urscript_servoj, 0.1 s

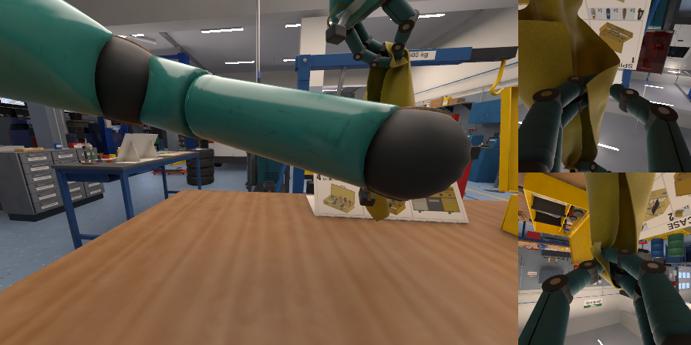R joints 115 18 -69 57 44 -115 -4, 607 -58 1241, 58 -61 -54, 69 72 -9, 0, tips 0 -5 145, 12 5 147, -12 4 148. L joints 88 28 -87 100 -6 -91 14, 604 -19 1071, 100 1 -4, -1 100 0, 13, tips 0 15 146, 12 -14 147, -12 -16 147. Torso joints 485. Base. Head 22 12. Camera 195 35 1095, 91 36 -21, 37 -93 0
servoj([2.0155, 0.3119, -1.2125, 1.0026, 0.7611, -2.0124, -0.0630]) # right
rq_move(255) # right
set_thumb([0.000, -0.005, 0.145]) # right
set_index([0.012, 0.005, 0.147]) # right
set_middle([-0.012, 0.004, 0.148]) # right
servoj([1.5423, 0.4813, -1.5112, 1.7409, -0.1083, -1.5913, 0.2394]) # left
rq_move(229) # left
set_thumb([0.000, 0.015, 0.146]) # left
set_index([0.012, -0.014, 0.147]) # left
set_middle([-0.012, -0.016, 0.147]) # left
set_torso([0.485])
set_base([0.000, 0.000, 0.0000])
set_head([0.3819, 0.2085])

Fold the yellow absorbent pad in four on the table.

set_thumb([0.000, 0.011, 0.137]) # right
set_index([0.012, -0.008, 0.141]) # right
set_middle([-0.012, -0.012, 0.140]) # right
servoj([1.5423, 0.4824, -1.5113, 1.7421, -0.1083, -1.5906, 0.2395]) # left
rq_move(248) # left
set_thumb([0.000, 0.010, 0.146]) # left
set_index([0.012, -0.008, 0.147]) # left
set_middle([-0.012, -0.011, 0.147]) # left
